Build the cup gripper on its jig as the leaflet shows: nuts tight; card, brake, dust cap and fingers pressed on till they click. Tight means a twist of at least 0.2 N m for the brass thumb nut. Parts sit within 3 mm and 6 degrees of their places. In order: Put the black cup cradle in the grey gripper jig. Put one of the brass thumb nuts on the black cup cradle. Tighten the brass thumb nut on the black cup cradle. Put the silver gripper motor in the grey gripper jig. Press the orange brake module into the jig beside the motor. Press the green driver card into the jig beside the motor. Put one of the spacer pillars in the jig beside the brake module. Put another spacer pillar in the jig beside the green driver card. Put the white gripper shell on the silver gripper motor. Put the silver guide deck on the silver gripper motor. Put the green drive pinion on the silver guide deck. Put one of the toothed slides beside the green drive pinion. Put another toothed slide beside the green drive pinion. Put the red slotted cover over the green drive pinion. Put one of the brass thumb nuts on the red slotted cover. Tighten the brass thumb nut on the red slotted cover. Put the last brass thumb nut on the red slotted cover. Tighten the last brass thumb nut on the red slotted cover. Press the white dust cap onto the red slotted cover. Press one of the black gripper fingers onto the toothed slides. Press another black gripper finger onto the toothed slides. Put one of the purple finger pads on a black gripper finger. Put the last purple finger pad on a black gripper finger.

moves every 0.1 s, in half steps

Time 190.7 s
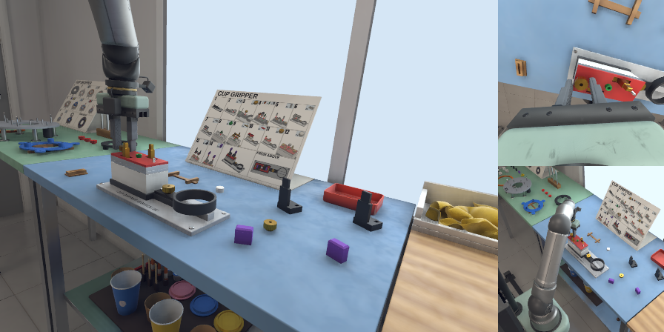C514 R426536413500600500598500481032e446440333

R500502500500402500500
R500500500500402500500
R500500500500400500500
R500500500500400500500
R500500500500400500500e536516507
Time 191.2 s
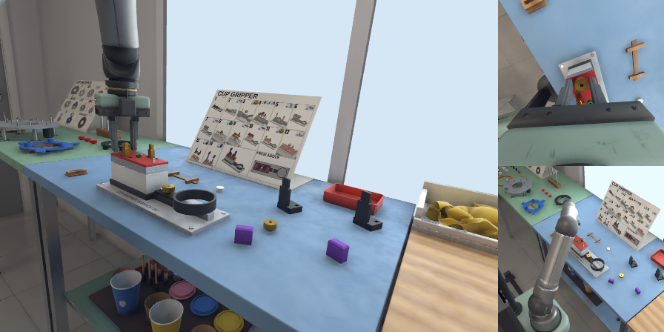C514 R426537413500600500578500563032e453442334

R500500500500402500500
R500500500500402500500
R500500500500400500500
R500500500500400500500
R500500500500402500500
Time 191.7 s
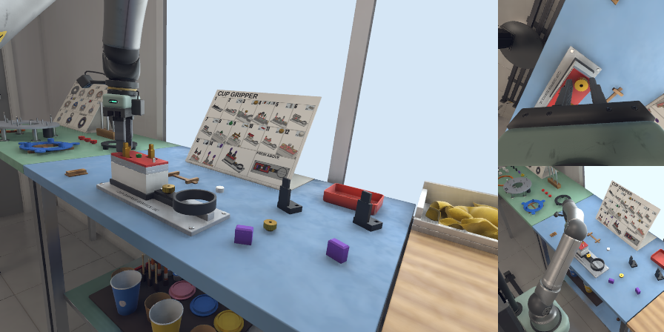C514 R426537413500600500492500600032e462447336

R500500500500402500500
R500502500500404502500e535526509
R500500500500422500500
R500500500500444500500
R498500500500470500500
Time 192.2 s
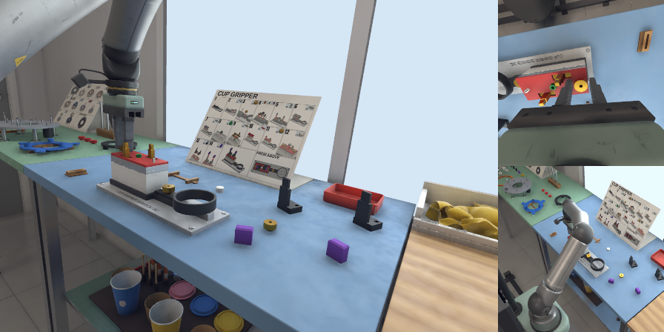C514 R426536413500600500423500564032e469452338

hold
hold
R500500500500522500468
R500500500500546500500
R500500500500572500500
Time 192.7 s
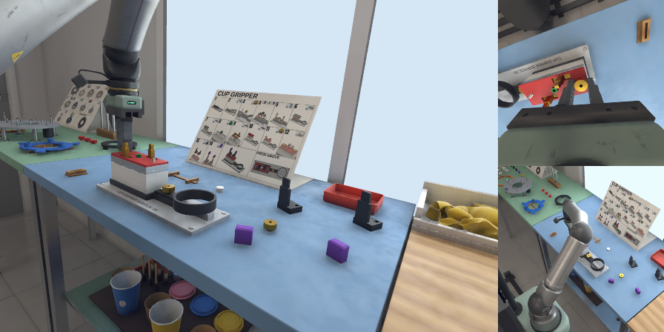C514 R426537413500600500438500579025e468451337

R500500500500592500500e476482494
R500500500500598500500
R500500498500598500500
R500500498500600500500
R500500498498600500500
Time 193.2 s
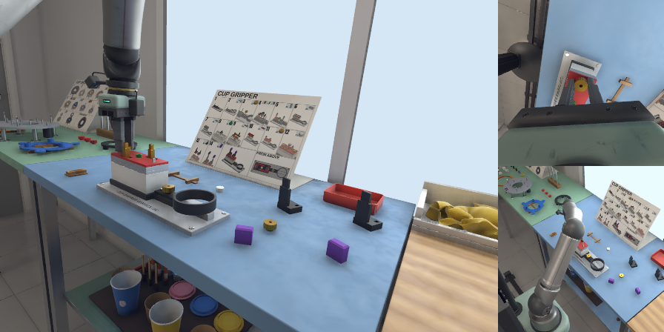C514 R426537413499600500519500598025e460446335

R500500498498600500500
R500500498498600500500
R500500498498600500500
R500500496498598500500
R500500496498598500500e476492498
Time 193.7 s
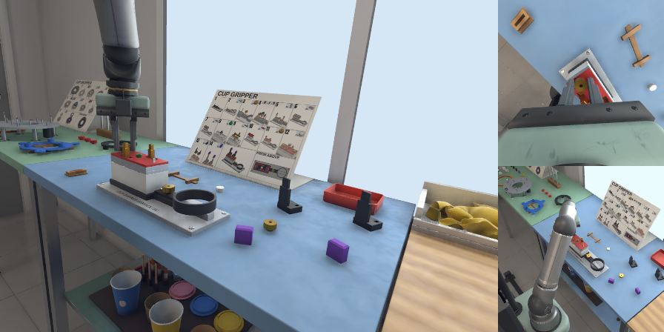C514 R426537413500600501595500531025e451441334

R498500496498600500500
R498500496498600500500
R498500496498600500500
R498500496498600500500
R498500496498600502500
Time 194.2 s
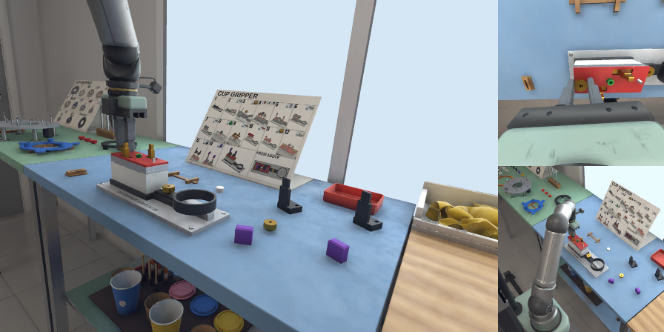C514 R426537413500600501579500439025e443439333

R498500496498598502500
R498500498498600500500
R496500498498600500500
R496500498498598500500e484498499
R496500498498600500500
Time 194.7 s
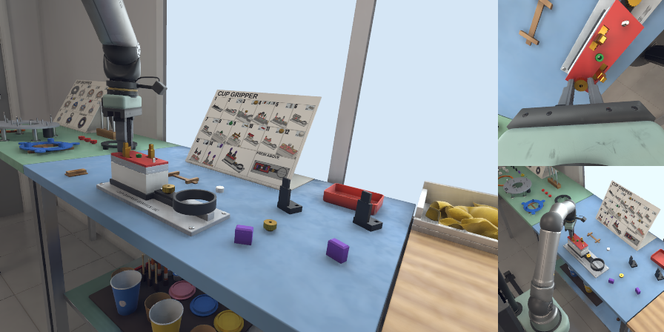C514 R426537413500600500495500400025e437438332

R498502498498596500500
R496500498498578500500
R496500498498552500510
R496500500500508502508
R498500500500464502500
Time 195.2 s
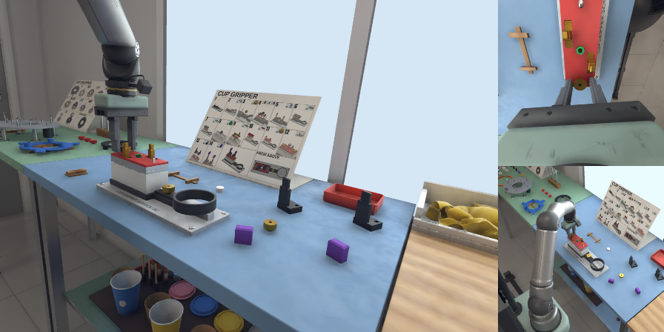C514 R426537413499600500454500411033e433438332

R502502500498430500500
R500502500500410500500
R500500500500402500500
R502498498500400500500
R500500500500400500500
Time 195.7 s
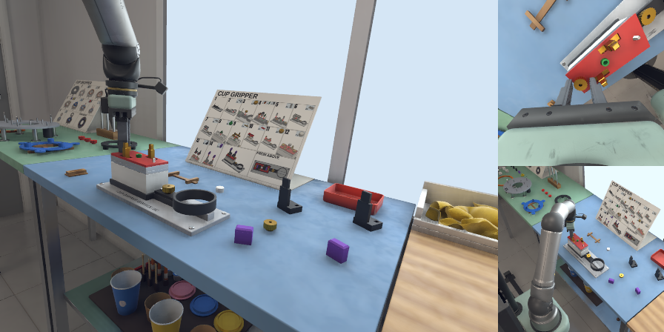C514 R426537413500600500540500408033e438439333

R500500500500400500500
R500500500500400500500
R500500500500400500500e532508505
R500500500500400500500
R502500500500400502500
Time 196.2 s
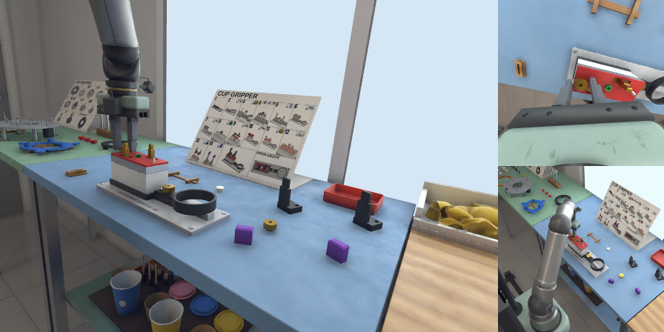C514 R426537413500600500598500481033e446440333

R498500500500400502500
R500500500500402500500
R500500500500400500500
R500500500500400500500
R500500500500402500500
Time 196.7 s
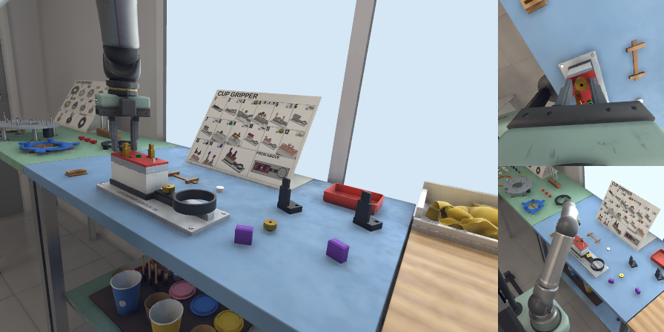C514 R426537413500600500578500563033e453443334

R500500500500402500500e534516507
R500502500500400500500
R500500500500400500500
R498500500500400500500
R500500500500402502500
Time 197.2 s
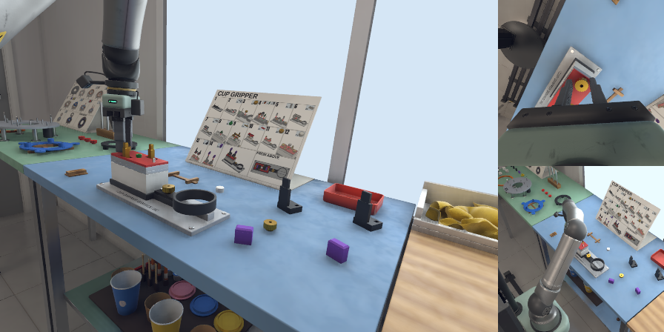C514 R426537413500600499482501598033e462447336

R502500500500402502500
R500500500502404500500e536524507
R500500500502422500500
R500500500500444500500
R498500500500470500500
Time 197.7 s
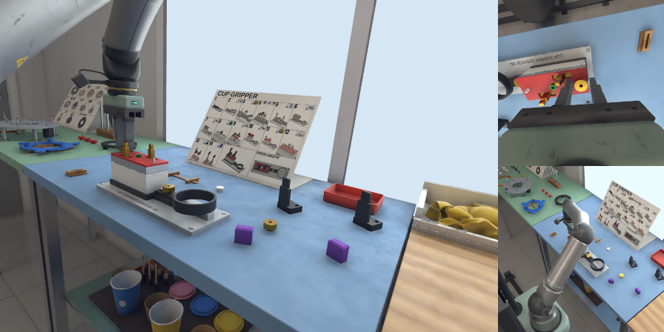C514 R426537413500600500422500562033e470453338

hold
hold
hold
R500500500500520500467
R500500500500544500500
R500500500500570500500
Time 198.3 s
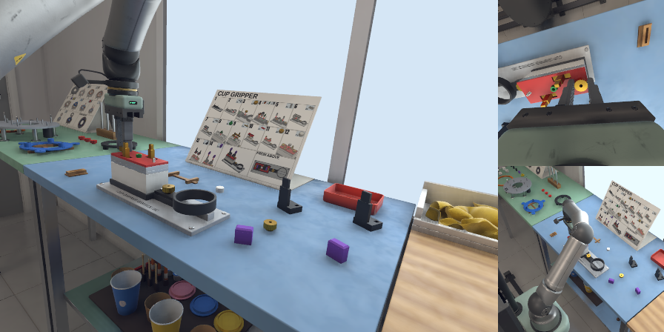C514 R426537413500600500428500570025e468451337

R500500500498588500500
R500500500498596500500
R500500500500598500500
R500500498500596498500
R500500498498592498500e476486496
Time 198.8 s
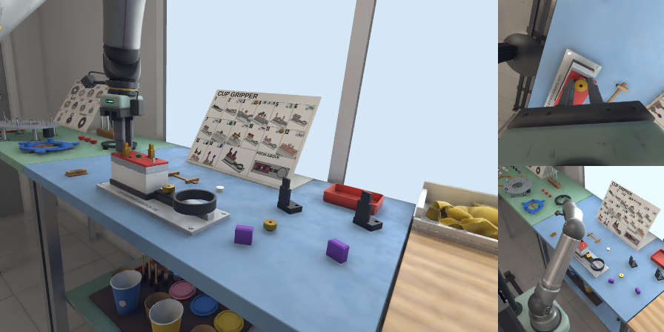C514 R426537413500600500516500599025e459445335

R500500498498570500500
R500500498500544500500
R500500498498532500500
R500500496498530500500
R500500496498532500500
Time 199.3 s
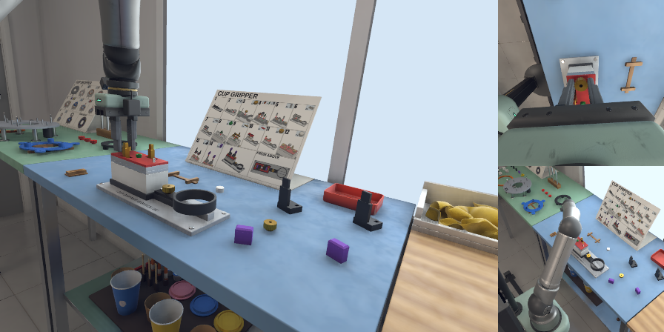C514 R426537413500600500559500580025e456444335

R500500496498536500500
R500500496498560500500
R500500496498580500500
R500500496498566500500
R500500496498544500500
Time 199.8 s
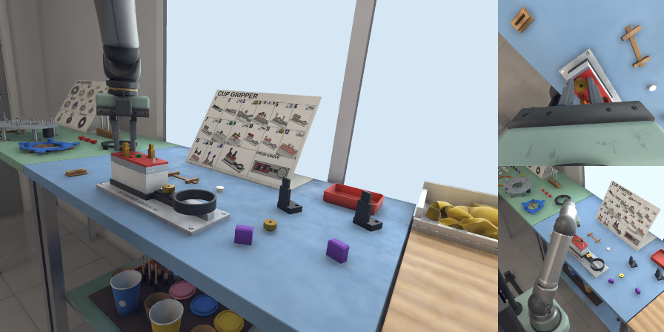C514 R426537413500600501591500541025e451441334

R500500496498534500500
R498500496498532500500
R498500496498530500500
R498500496498530500500
R498500496498532500500
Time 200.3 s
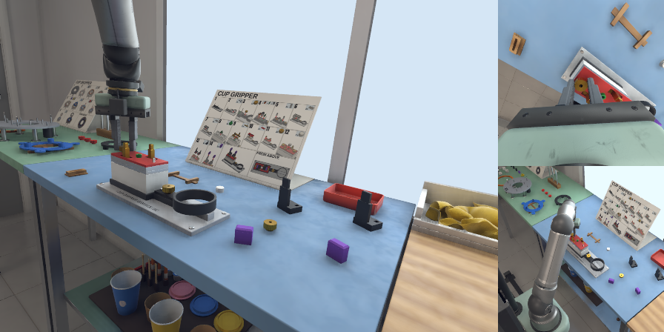C514 R426537414500600501600500506025e448441334

R498500496498532500500
R498500496498532500500
R498500498500532500500
R498500498500532500500
R500500500500496500500
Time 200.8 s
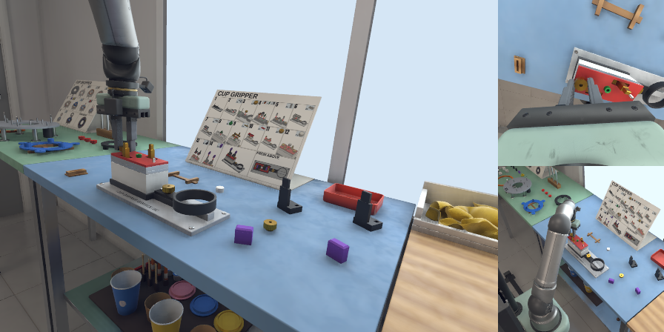C514 R426537413500600500597500475024e445440333

hold
hold
hold
hold
R500500500500526500500
R500500500500554500500
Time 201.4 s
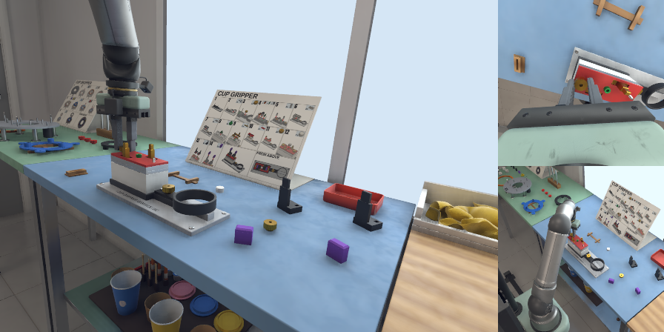C514 R426537413500600500597500474024e445440333

R500500500500562500500
R500500500500562500500
R500500500500560500500
R500500500500556500500
R500500500500548500500
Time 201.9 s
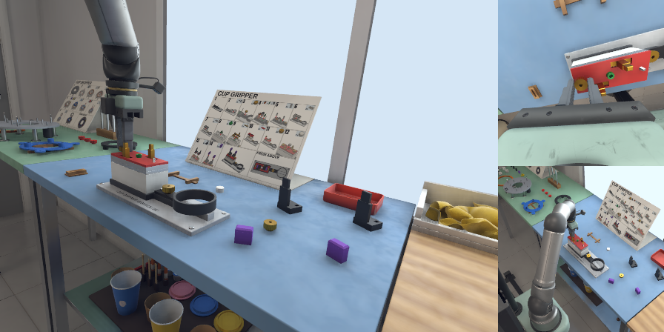C514 R426537413500600500572500430024e441439333

R500500500500538500500
R500500500500526500500
R500500500500518500500
hold
R500500500500504500500
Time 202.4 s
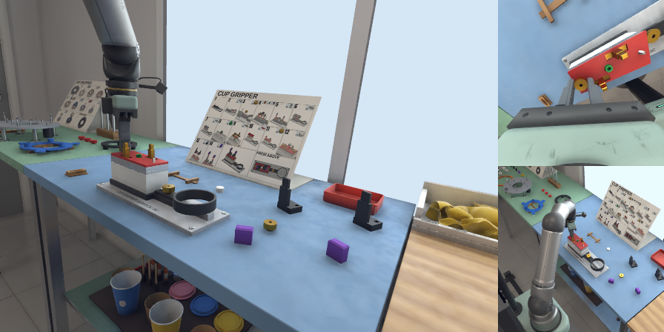C514 R426537413500600500551500414025e439439333

hold
hold
R500500500500502500510
R500500500500502500509
hold
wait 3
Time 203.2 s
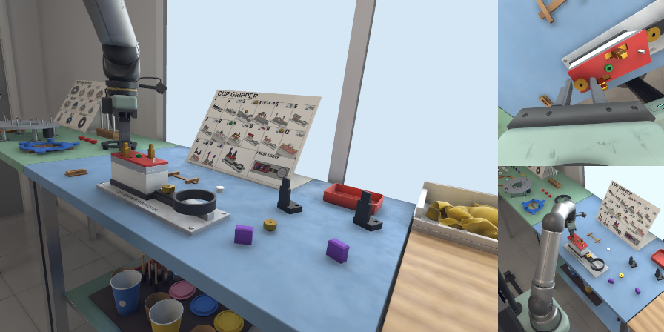C514 R426537413500600500550500413034e439439333

R500478500
R504456498
R519444490500498500500
R540446481500496500500
R567468469500496500500
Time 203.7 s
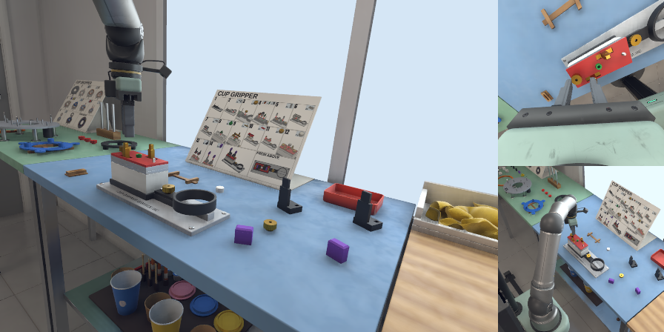C514 R429527412500600500551500414034e440435327

R586494459498494500510
R594506456498492500500
R594510456500492500500
R592518455500494500500
R592526455500494500500
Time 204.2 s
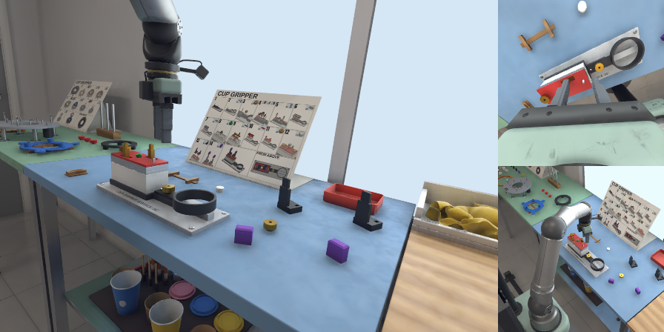C514 R456527399500600500556500417044e447431317

R590532457500492500500
R590536457500492500500
R588540457498494500500
R588540457498494500500e541508493
R588540459500492500500
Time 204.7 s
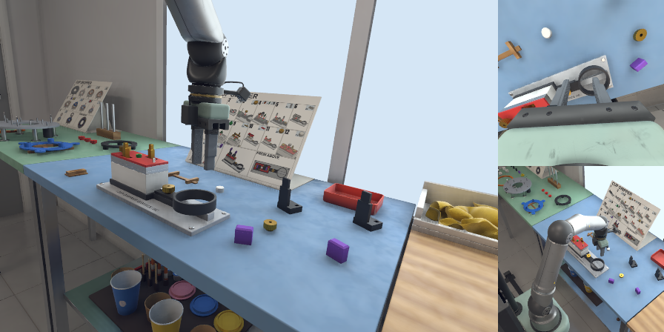C514 R481537387500600500562500422044e456431314

R588538457500494500500
R588538459500494498500
R588540459500492498500
R584538461500494500500
R575532464500496500500
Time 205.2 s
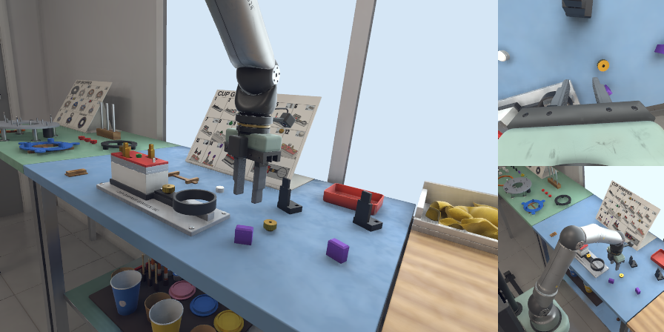C514 R505548375500600500567500426044e467435314

R559524471500496500500
R542518479500496498500
R523512488
R508504497
R502500498500500500500
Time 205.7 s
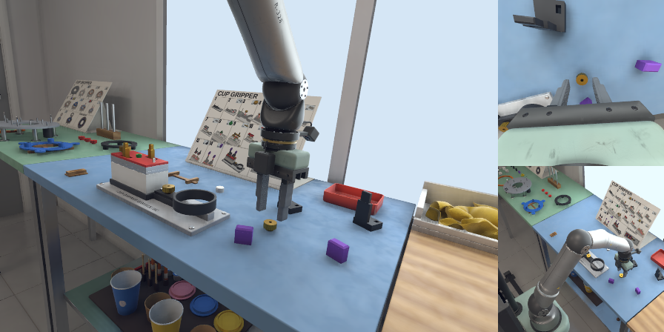C514 R515553370500600500569500428044e473438313

hold
R500500500
hold
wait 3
R500512500
R500524498
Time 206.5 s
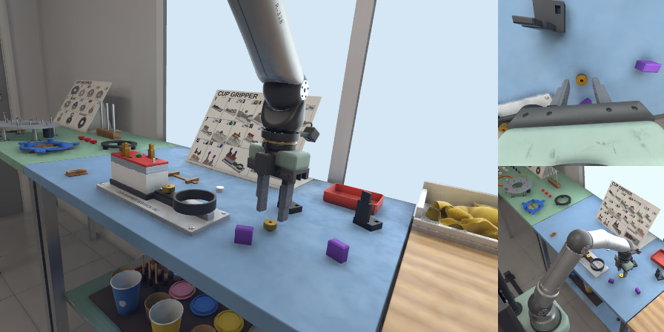C514 R515554370500600500569500428044e473438314

R500526498
R498524498
R498516500
R500506502
hold
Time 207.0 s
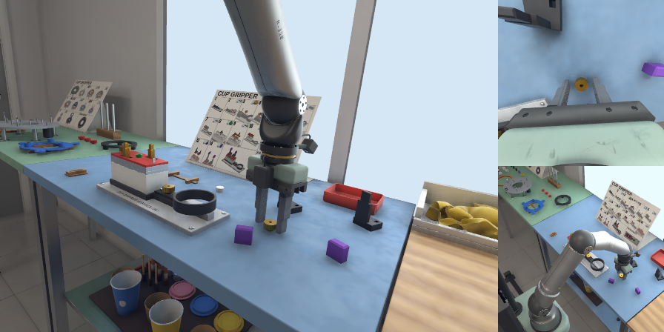C514 R515559370500600500569500428044e475440315

R500500500
R500500500500500500460
R500500500500500500460
R500500500500500500474
hold
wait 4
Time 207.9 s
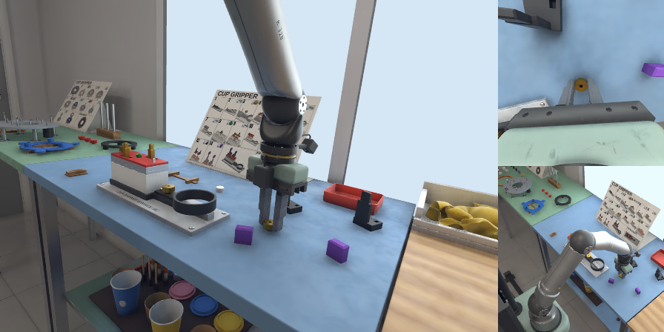C514 R515559370500600500569500428024e475440315

R494482501500494500500
R488466505500484500500
R471460512500462500500
R458464517500444500500
R450468518500436500500
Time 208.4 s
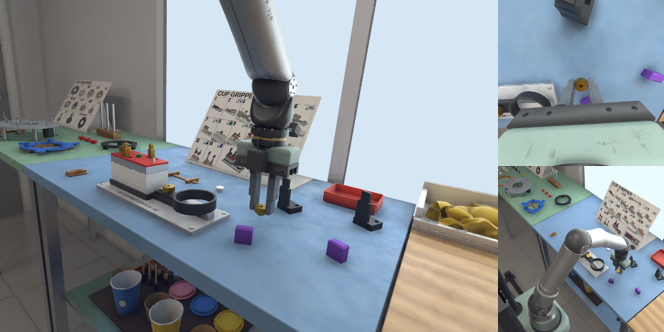C514 R510552372500600500583500444024e471436312

R450470520500434502500
R450472522500434502500
R450474520500434500500
R448474520500434500500
R448476520500434500500
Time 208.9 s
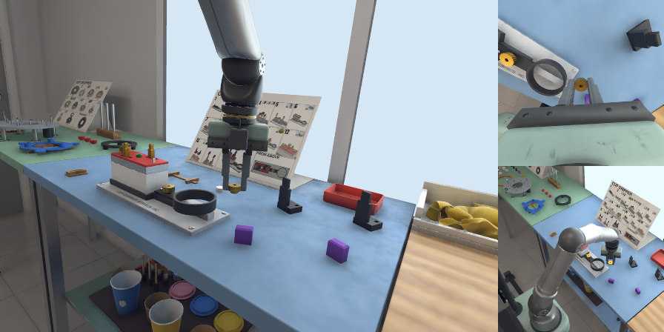C514 R496544377500600500600500505024e467433309

R450478520500434500500
R450478520500434500500
R450480522500434500500e500498496
R448482522500434502500
R450482520500434502500
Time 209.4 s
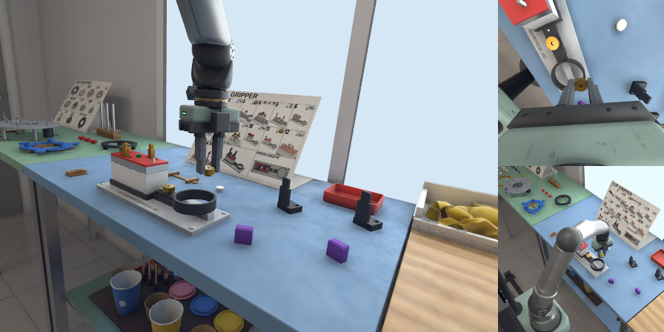C514 R481537384500600500572500570024e465432308

R450480520500434500500
R448480520500434500500
R448482520500434500500
R450482520500436500500
R450482520500436502500
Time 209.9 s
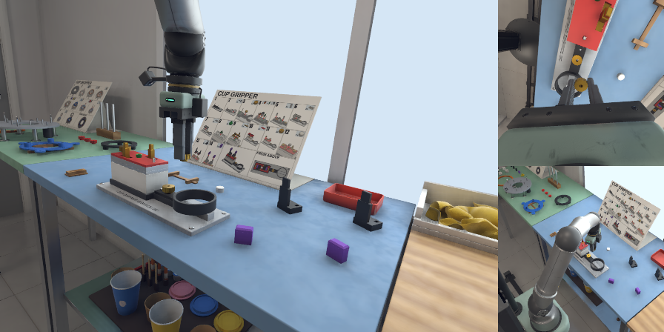C514 R466532390500600500516500599024e464432309

R450484520500434502500
R450486522502434500500
R448492520500434500500
R450498518500438500500
R465512515500456500500
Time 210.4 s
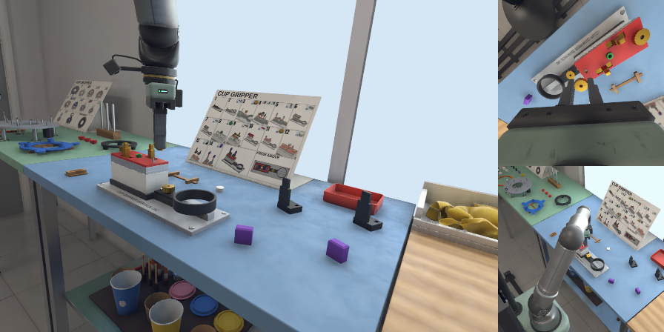C514 R453529395500600500459500591024e466435313

R479520508500474502500
R492518503500488502500
R498510500
hold
hold
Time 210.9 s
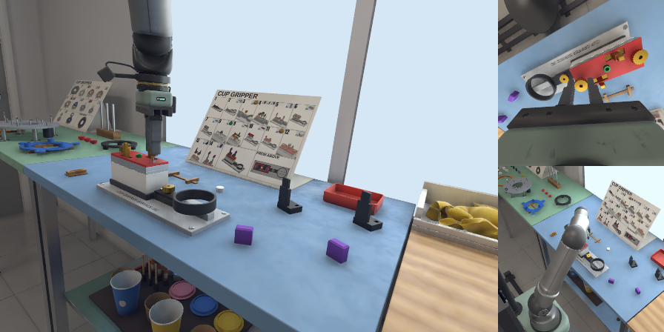C514 R449533396500600500443500583024e468436316

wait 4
R500500500500498500500
hold
hold
hold
R500502500
R498504500
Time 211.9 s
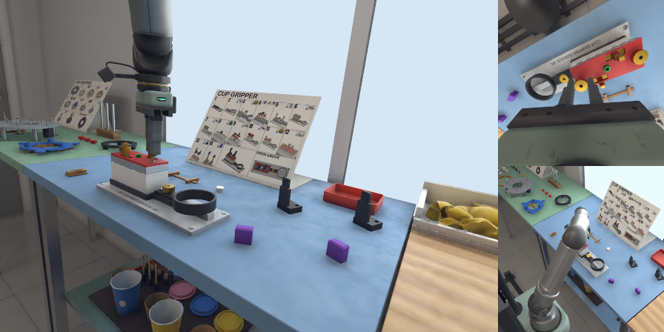C514 R450533396500600500443500582024e468437316

R498506500
R500508500
R500508500
R500508500
R500508500
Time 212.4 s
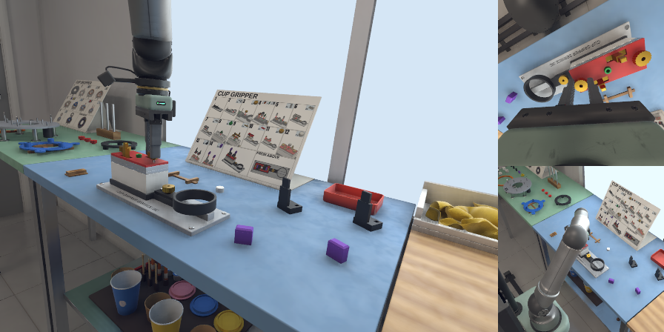C514 R449535396500600500443500582024e468437317

hold
R500502500
hold
hold
R500502500502522500500
R500502500500548500500
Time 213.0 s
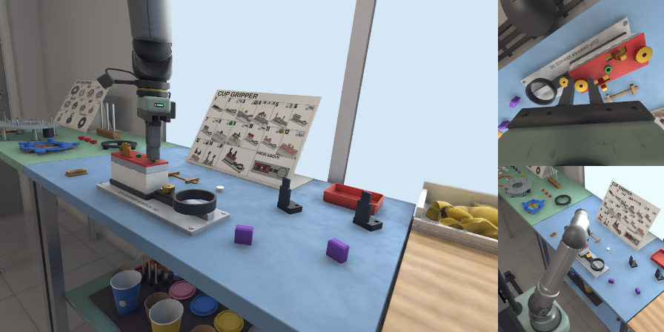C514 R449536396500600500453500588024e467437317

R500502500500572498500
R500502500500590498500
R500502500500598500500
R500502498500600500500
R500502498498600500500
